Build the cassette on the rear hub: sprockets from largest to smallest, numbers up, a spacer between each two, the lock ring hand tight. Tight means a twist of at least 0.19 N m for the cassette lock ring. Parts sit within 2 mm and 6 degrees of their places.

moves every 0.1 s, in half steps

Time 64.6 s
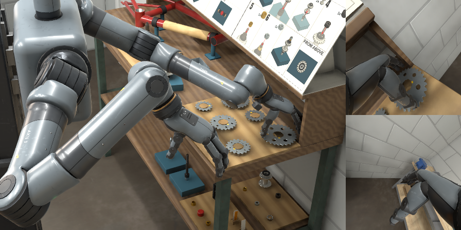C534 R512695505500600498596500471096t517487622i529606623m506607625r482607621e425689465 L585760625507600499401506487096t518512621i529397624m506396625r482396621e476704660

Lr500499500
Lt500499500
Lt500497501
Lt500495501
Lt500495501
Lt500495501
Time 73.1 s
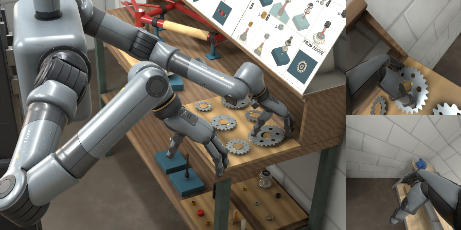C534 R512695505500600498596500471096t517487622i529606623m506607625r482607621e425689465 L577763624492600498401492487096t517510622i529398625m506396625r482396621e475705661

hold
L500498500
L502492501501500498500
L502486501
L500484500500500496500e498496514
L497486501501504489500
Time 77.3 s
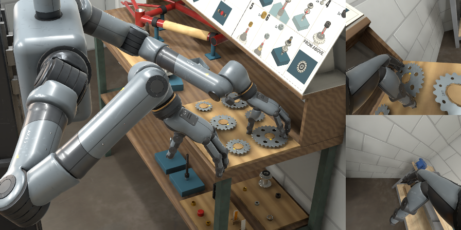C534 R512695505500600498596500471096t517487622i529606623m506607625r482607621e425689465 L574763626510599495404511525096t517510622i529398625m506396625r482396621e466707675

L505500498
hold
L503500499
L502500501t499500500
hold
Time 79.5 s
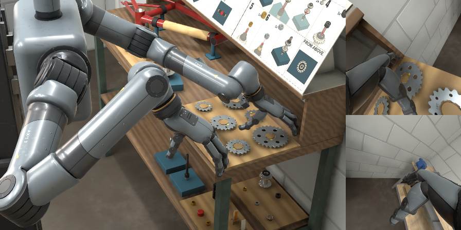C534 R512695505500600498596500471096t517487622i529606623m506607625r482607621e425689465 L574761623492600503400492500096t517537607i532370606m506369608r480370604e474704666

L502502501503494504500
hold
L501502498500500500500
L498506499
L498508499
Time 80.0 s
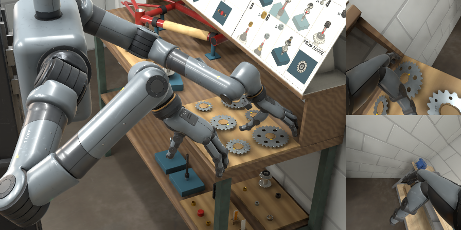C534 R512695505500600498596500471096t517487622i529606623m506607625r482607621e425689465 L574762623490599504400490497096t517537607i532370606m506369608r480370604e475704664

L500508500
L502508501
L500508500
L499508502
L499506502
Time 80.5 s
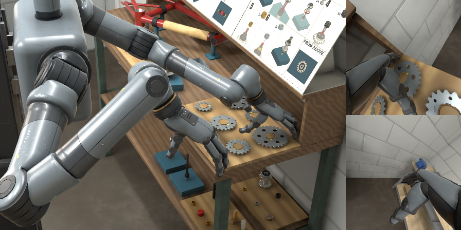C534 R512695505500600498596500471096t517487622i529606623m506607625r482607621e425689465 L574764623490599504400491497096t517537607i532370606m506369608r480370604e475704663

L500504500
L498504499
L500504500
hold
hold
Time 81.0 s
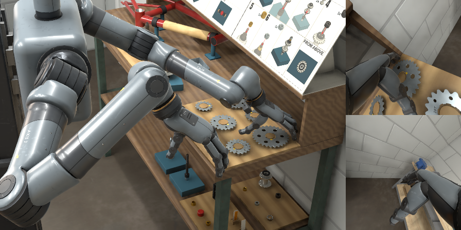C534 R512695505500600498596500471096t517487622i529606623m506607625r482607621e425689465 L574766624490599504400490497096t517537607i532370606m506369608r480370604e475705663

hold
L497498501
L496498500499500502500
L496500500
L497500501
hold
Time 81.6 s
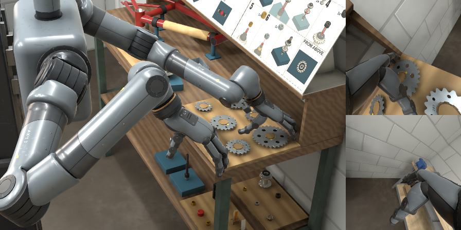C534 R512695505500600498596500471096t517487622i529606623m506607625r482607621e425689465 L573765623490599503401490497096t517537607i532370606m506369608r480370604e474705663

hold
Lt500498502i500503503m500503503r500503502
Lt500495503i499505505m500505505r501505504
Li499506505m500505505
Lt500496502i499507505m500506504r500504504
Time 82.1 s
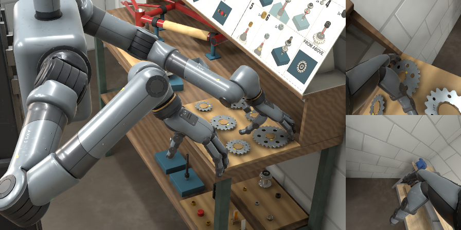C534 R512695505500600498596500471096t517487622i529606623m506607625r482607621e425689465 L573765624490599503401490497096t517532609i531376611m506373612r480374608e474705664

Lt500496505i499507505m500507504r500504504
Lt500496505i500503502m500507504r500504504
Lt500496504i500499499m500506504r501505504
Lt500496502m500506504r501506504
Lm500506504r501506504
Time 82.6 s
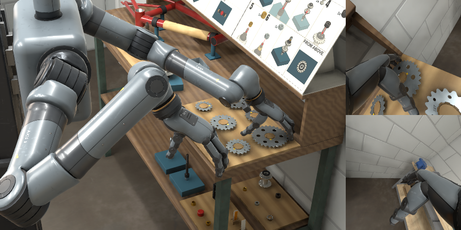C534 R512695505500600498596500471096t517487622i529606623m506607625r482607621e425689465 L573765623491600504400491497096t517526615i531378613m506377615r481382614e474705664

Lt500498501m500507504r501505503
Lm500508504r501505503
L497506501500500504500m500509504r500505503
Lm500509504r500504503
Lt499505497r500504503
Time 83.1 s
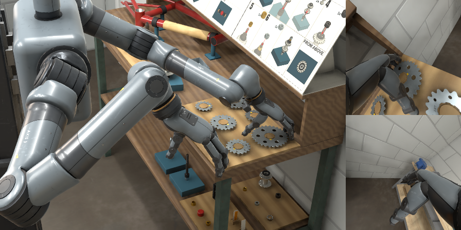C534 R512695505500600498596500471096t517487622i529606623m506607625r482607621e424689465 L573764623491600504400491497096t517524616i531377613m506379617r482388619e474705664

Lm500508504r500499499
Lm500508504
Lm500509504
hold
Lm500510504
hold
Lm500510504
Lm500510504
hold
Lt500499501m500505501r500499500
Lt500495502i500502501m500507501r500500501
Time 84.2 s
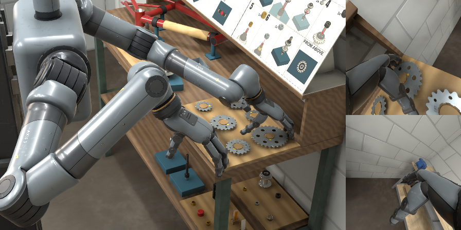C534 R512695505500600498596500471096t517487622i529606623m506607625r482607621e425689465 L574764623491600504400492497096t516530613i531377613m506381620r481387618e474705664

Lt500492505i500504503m500508502r500501500
Lt500491505i500506503m500509503
Lt500493503i500504502
Lt500490503i499510506m500517507
Lt500489502
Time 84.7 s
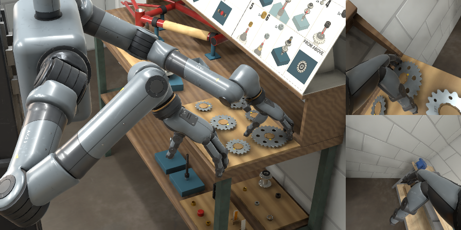C534 R512695505500600498596500471096t517487622i529606623m506607625r482607621e425689465 L574764623491600504400492497096t517517620i530383616m506381619r481388618e474705664

hold
Lt500495501
Li500506502
hold
Lt500499500i500506502m500514503
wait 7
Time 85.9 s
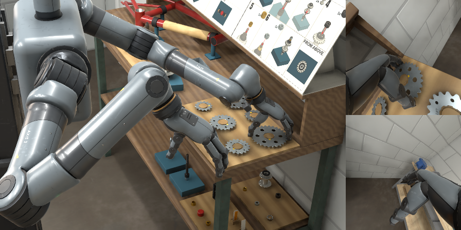C534 R512696504500600498596500471096t517487622i529606623m506607625r482607621e424689465 L574763623492600504400492497096t517508622i530387619m506385622r481388618e474704664

hold
hold
L493506501499500502500t500501500i500505502m500511503r500499500
L496498500499500497500t500507498i500501500m500505500r500497499
L497496501t500513496i500496498m500497497r499495497
L498496499500500500500t500514495i501494497m500493495
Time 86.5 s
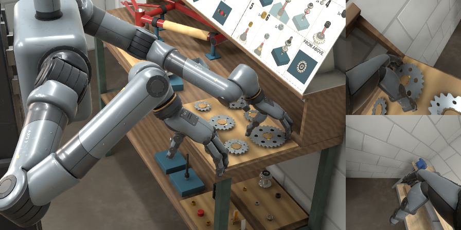C534 R512695505500600498596500471096t517487622i529606623m506607625r482607621e425689465 L574763624494600503400494497096t517517619i530386618m506386621r481384616e473705665

Lm500493496r500497498
Lm500497498
L502500501496500498500
L504500502493500497500
L504500502487500494500
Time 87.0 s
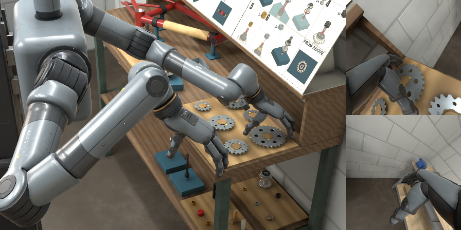C534 R512695505500600498596500471096t517487622i529606623m506607625r482607621e425689465 L574763623496600500400496498096t517524616i530383617m506382618r481382615e473705666

L504500502483498494500
L503502504483498494500
L504504502487500494500
L502506501493500497500
hold
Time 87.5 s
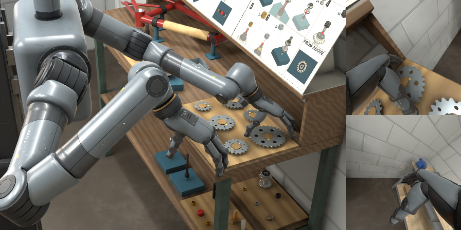C534 R512695505500600498596500471096t517487622i529606623m506607625r482607621e425689465 L575764623500599488400500497096t517524616i530383617m506382618r481382615e470708668

L500502500
L500502500
hold
hold
L497502501
L496504500
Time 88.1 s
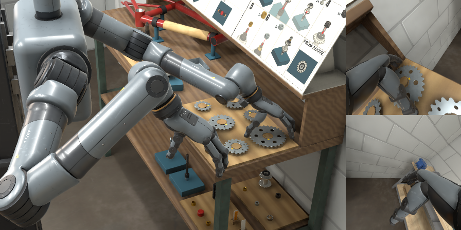C534 R512695505500600498596500471096t517487622i529606623m506607625r482607621e425689465 L575764624500599489400500497096t517524616i530383617m506382618r481382615e470708668

L496502500
hold
hold
Lt500497501i500502502m500502502r500502502
Lt500495502i500504503m500505503r500505503
Lt500495502i499505503m500505503r501505503
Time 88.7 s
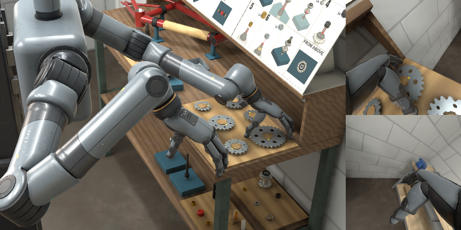C534 R512695505500600498596500471096t517487622i529606623m506607625r482607621e425689465 L575764623500599489400500497096t517521618i530386619m506385620r481385617e469708668

Lt500496502i499507504m500505503r501506503
Lm500505503r500505503
Li499506503m500505503r500504503
Lt500504498i499506503m500506503r500504502
Li500503501m500507502r501506501
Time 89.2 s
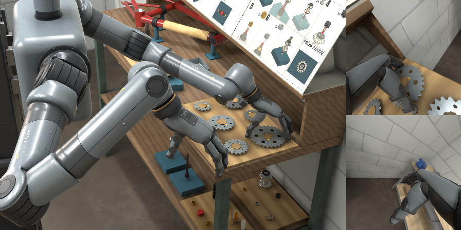C534 R512695505500600498596500471096t517487622i529606623m506607625r482607621e425689465 L575764623501599489400500497096t517520618i529393623m506389624r482393621e469708668

Li500499500m500507501r501506500
L497506501i500498499m500507501r500505500
L497506501499500502500m500500501r500505500
Lt500495502i500505502m500501501r500501500
Lt500490504i499508503m500503501
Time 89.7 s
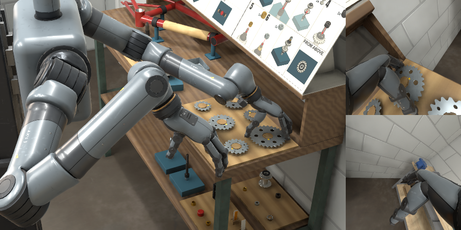C534 R512695505500600498596500471096t517487622i529606623m506607625r482607621e425689465 L575764623501599488400501497096t517520618i529395624m506392624r483399621e469708668

L497506501t500486505i499510503m500505501r500501500
Lr500502501
Lt500494502m500505501
Lt500499500i500507502m500504501
Lr500501500
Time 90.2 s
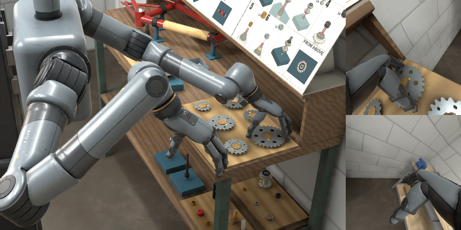C534 R512695505500600498596500471096t517487622i529606623m506607625r482607621e424689465 L575764623500599488400500497096t517517620i529396624m506393624r483399621e470708668

Lt499498500
hold
Li500505502
L496510503
hold
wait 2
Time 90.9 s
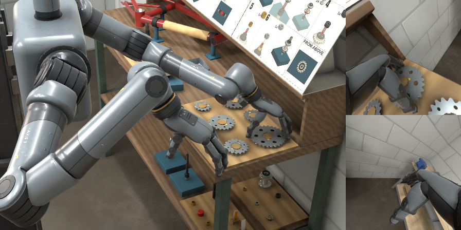C534 R512695504500600498596500471096t517487622i529606623m506607625r482607621e424689465 L575764623501599488400501497096t517518619i529396624m506393625r483399621e470708668

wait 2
Lt500498501
Lm500503500
hold
Lt499498500
Li500505502m500502501
Li500504501
Lt500499500i500501500m500501500
Lt500501500i500499500m500499500r500499500
Lt500501500i500498500m500498500r500498500
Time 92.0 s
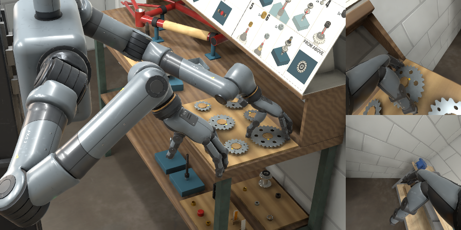C534 R512695505500600498596500471096t517487622i529606623m506607625r482607621e425689465 L575764623501599488400501497096t517519618i529395624m506393624r483399621e470708668

Lt500502499i500498499m500497499r500497500
Lt500502498i500498499r500497500
Lt500502499i500498500m500497499
L499506502t500500501m500497499
Lt500498502r500499500
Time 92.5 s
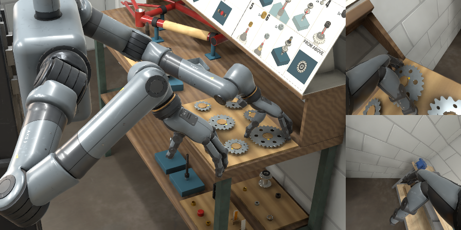C534 R512695505500600498596500471096t517487622i529606623m506607625r482607621e425689465 L575764623501599488400501497096t517521618i529392623m506389622r482396621e469708668

Lm500498499
hold
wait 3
Lt500503498i501493496m500494497r499494498
Li501491493m500494496r499489495
Li501490492m500496497r499488494
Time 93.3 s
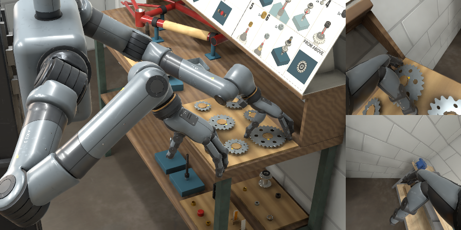C534 R512695505500600498596500471096t517487622i529606623m506607625r482607621e425689465 L575765624500599488400500497096t517522617i530387620m506383619r481387618e469708668

Li501496496m500500499r499492495
Li500499500m500501501r500498499
L498500499504500500500m500501501r500501500
L499500497510500498500r500502501
L502500496512500497500i500501501
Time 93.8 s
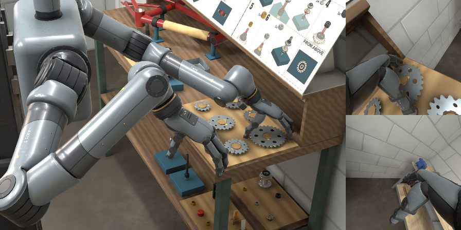C534 R512695505500600498596500471096t517487622i529606623m506607625r482607621e425689465 L574765623501600493400501497096t517523617i530384618m506383619r481384616e470708668

L502500496510500498500t500499500
L500500500510500498500
L499500502
hold
hold
L500502500
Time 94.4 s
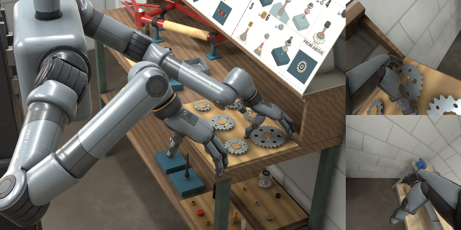C534 R512695505500600498596500471096t517487622i529606623m506607625r482607621e425689465 L575765623502600498400502497096t517521617i530385618m506384619r481384616e470708666

Lt500498502i499505503m500503502r500503502
L500502500501500503500t500496503i499507504m500505503r501505503
Lt500495503i499507504m500505503r501505503
L500502500500500500500t500499500i499507503m500506503r501505503
Lt500507497i500504502m500506503r500505502
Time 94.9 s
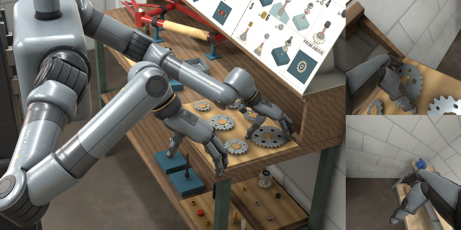C534 R512695505500600498596500471096t517487622i529606623m506607625r482607621e425689465 L575765623502600499400502497096t517519619i529391622m506387622r482390619e471708666

Li500501501m500506503r501505502
Lm500507502r500505501
Lt500503498m500508502r500505500
Lt500503498r500505500
Lr500505500
Lr500505500
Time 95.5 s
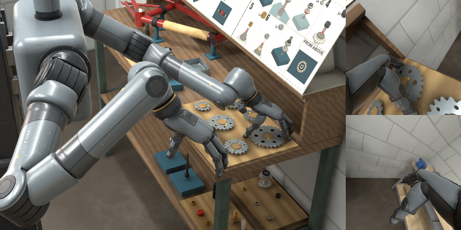C534 R512695505500600498596500471096t517487622i529606623m506607625r482607621e425689465 L575765623503600499400503497096t517527615i529393623m506390624r483399621e470708666

Lm500506501r500505500
Lr500499500
Lr500499500
Lt500497502i500503501m500502501r500497500
Lt500495502i500504501
Lt500495502
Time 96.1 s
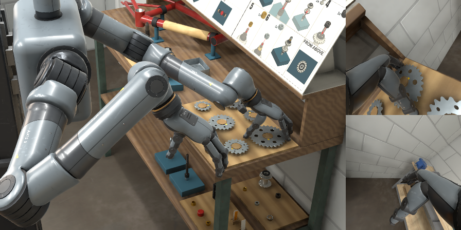C534 R512695505500600498596500471096t517487622i529606623m506607625r482607621e425689465 L575765623503600499400503497096t517526616i529394624m506391624r483399621e470708666

Lm500502500
hold
L495504502498500504500i500501500m500501500r500499500
L493498501497500505500i501495498m500497499r499494498
L493498501497500505500i501490496m500494497r499488496e502492510
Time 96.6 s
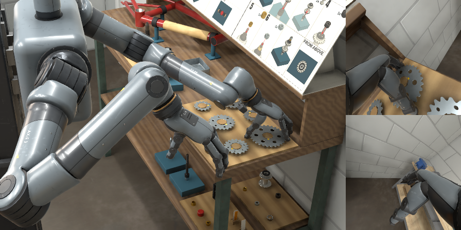C534 R512696505500600498596500471096t517487622i529606623m506607625r482607621e424689465 L575764623501600498400501497096t517522617i529394623m506391623r482396620e470708666

L495498502t500500499i501493496m500493496r499488495
Li501492494r499492497
Li500496497
hold
Lt500498502i500502502m500503502r500503502
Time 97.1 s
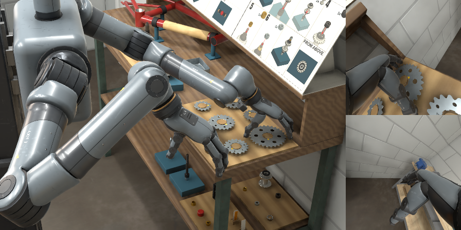C534 R512695505500600498596500471096t517487622i529606623m506607625r482607621e425689465 L574764623500600497400500497096t517521617i530384618m506384619r481384616e471707667

Lt500496503i499506504m500505503r501505503
L500500500i499507504m500505503r501505503
Lt500496502i499507504m500505503r501505503
Lt500502499i500503501m500500499r500504502
Li500504502m500500499r501506502
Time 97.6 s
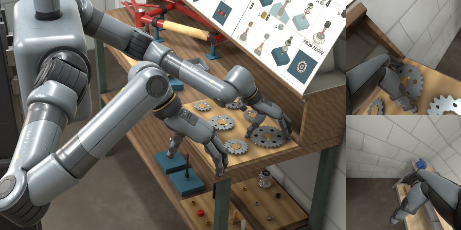C534 R512695505500600498596500471096t517487622i529606623m506607625r482607621e425689465 L574764623500600497400500497096t517518620i529391622m506389623r482390620e471707667

Lt500500499i500504501m500501499
Lt500496501i500505502m500505503r500504500
Lt500495501i499506502r500504500
hold
Li499507502m500503501r500502500
hold
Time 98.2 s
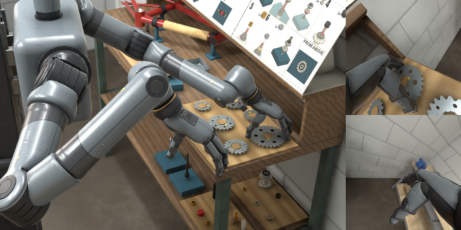C534 R512695505500600498596500471096t517487622i529606623m506607625r482607621e425689465 L574764623500600497400500497096t517517619i529393623m506391624r482398621e471707667

hold
L497500501m500503500
L497498501
L497498501
L497496501
Lr500502500
Li500505502
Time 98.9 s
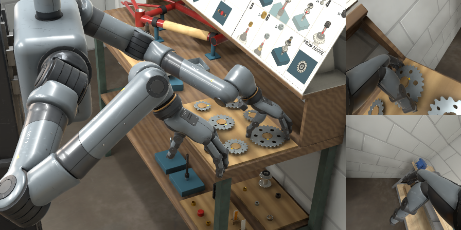C534 R512696505500600498596500471096t517487622i529606623m506607625r482607621e425689465 L574763623500600497400500497096t517516619i529395623m506392624r483399621e471707668

hold
hold
Lr500500501
Lt500501500i500501500m500500499r500496499
Lt500504498i501495497m500495497r499490497
Lt500506498i501490495m500492496r499486495
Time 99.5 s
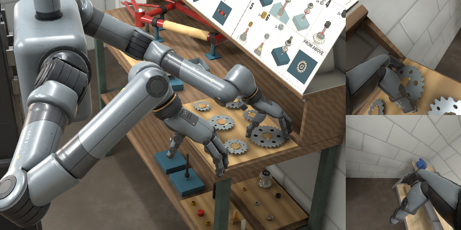C534 R512696505500600498596500471096t517487622i529606623m506607625r482607621e425689465 L574763623500600497400500497096t517516619i529395624m506391623r482397621e471707668

Lt500505498i501488494r499489496
Li501488493
Li501492495
hold
hold
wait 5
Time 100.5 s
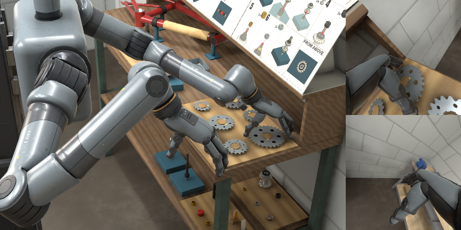C534 R512695505500600498596500471096t517487622i529606623m506607625r482607621e425689465 L574763623500600497400500497096t517522617i530385619m506384620r481384616e471707668

hold
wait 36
L502502501499500497500
L504506502
L504506502499500497500
L504504497497500496500
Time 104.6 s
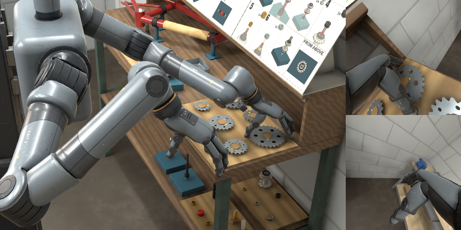C534 R512695505500600498596500471096t517487622i529606623m506607625r482607621e425689465 L575764623502600496400502497096t517522617i530385619m506384620r481384616e471708667

L501502498499500497500
hold
hold
Lt500497502i499507504m500503502r500503502
Lt500492505i499511505m500509505r501508505
Lt500493504i499508504m500501500r501510505
